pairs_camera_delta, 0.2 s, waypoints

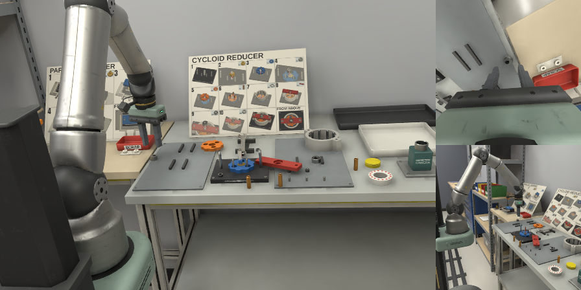R -208 -9 1267, 10 92 39, -88 -11 47, 42. Base. Camera 518, -10 -92 -39

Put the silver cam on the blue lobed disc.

position x=+1 y=+8 z=+3 | base forward=+0 left=+0 turn_left=+0.0
